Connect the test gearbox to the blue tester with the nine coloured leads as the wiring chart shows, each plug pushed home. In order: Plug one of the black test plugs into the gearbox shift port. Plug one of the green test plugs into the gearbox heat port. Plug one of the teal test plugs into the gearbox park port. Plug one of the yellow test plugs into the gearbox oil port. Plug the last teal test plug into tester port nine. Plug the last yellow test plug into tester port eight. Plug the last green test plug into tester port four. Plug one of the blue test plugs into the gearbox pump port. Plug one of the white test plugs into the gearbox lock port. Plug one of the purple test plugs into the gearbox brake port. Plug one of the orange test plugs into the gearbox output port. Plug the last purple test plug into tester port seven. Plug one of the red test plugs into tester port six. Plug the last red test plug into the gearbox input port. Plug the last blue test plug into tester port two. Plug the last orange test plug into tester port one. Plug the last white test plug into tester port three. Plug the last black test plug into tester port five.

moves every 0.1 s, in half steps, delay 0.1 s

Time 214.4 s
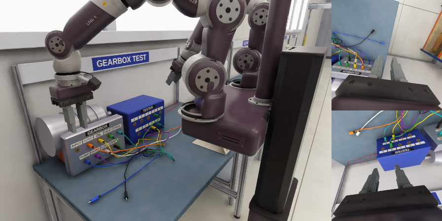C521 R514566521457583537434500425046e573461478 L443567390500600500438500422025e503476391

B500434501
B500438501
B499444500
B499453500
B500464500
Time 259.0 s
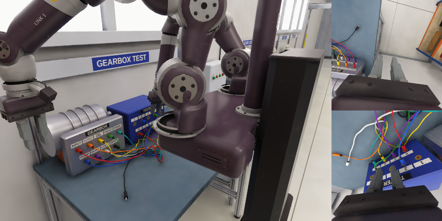C521 R489603505481592533412499452025e518484473 L421568363500600500438500422025e482476365

R540500522498540497500
R539500523496538498500
R539500523494538499500
R539500523494540499500
R540498522496540498500
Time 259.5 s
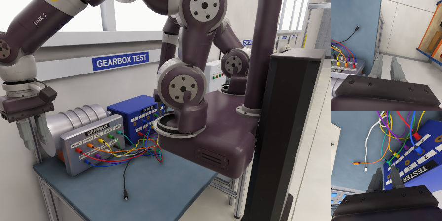C521 R500604512496594533401499490025e519483479 L421568363500600500438500421025e482476365

R540496522496538498500
R539494520496538501500
R539496520496540501500
R537496522496540501500
R537500522496538501500
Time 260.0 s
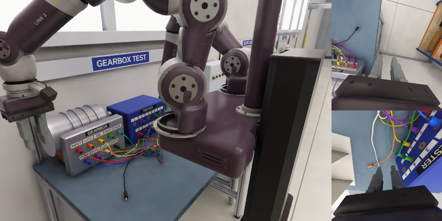C521 R509603517507596529403500525025e522482484 L421568363500600500438500421025e482476365

R537506522496538501500
R536512520496538501500
R536518520496540501500
R534522521497540502500
R536528520497538502500
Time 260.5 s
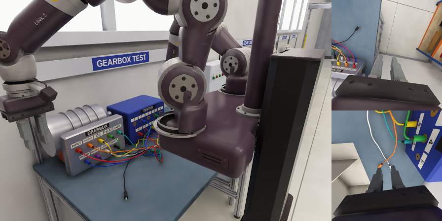C521 R517606522514597521416500555025e525485490 L421568363500600500438500421025e482476365

R535534518498538504500
R533538520498538504500
R533538520497538502500
R533538520497538502500
R532540518498540504500
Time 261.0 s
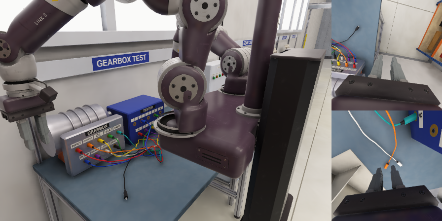C521 R527617528518598512443501582025e529495501 L421568363500600500438500421025e482476365

R532540518501540504500
R532540521501538504500
R532540521500538503500
R530538519500538503500
R528536516500534503500
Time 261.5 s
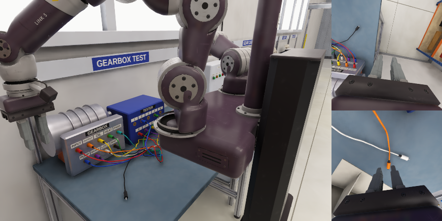C521 R534627533518598505472500596025e534504507 L422568363500600500438500421025e482476365

R519522511500522503500
R508506504
hold
hold
hold
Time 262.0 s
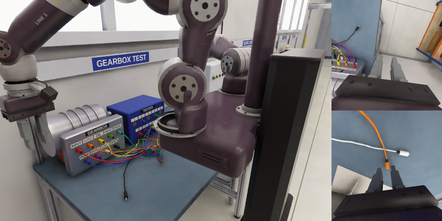C521 R537631535517598502485500599025e537510511 L422568363500600500438500421025e482476365

hold
hold
R506522501501496502500
R510544503501492502500
R510548500
R504538499
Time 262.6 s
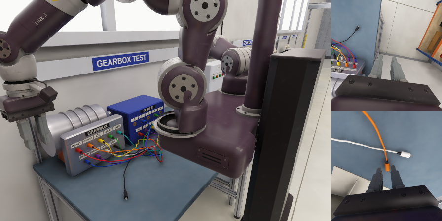C521 R538637536517599503482500598025e538516512 L422568363500600500438500421025e482476365

R502526499503498500500
R502518499
hold
R502500499500500500500
hold
